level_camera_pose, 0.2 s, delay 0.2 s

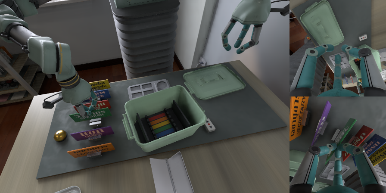R -247 442 315, 0 100 0, -18 0 98, 1, tips 0 -11 145, 6 4 144, -6 4 144. L 294 293 452, 0 100 0, 35 0 -94, 23, tips 0 20 146, 17 -10 146, -17 -10 146. Base. Camera 554, -5 76 64, 100 7 0
R438610329500600500482500598001t500500500i500500500m500500500 L574573363500600500535500406023t500500500i500500500m500500500 B500500500

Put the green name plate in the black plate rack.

R439597329500600500480500598000t500508496i491494494m509494494 Lt500500499
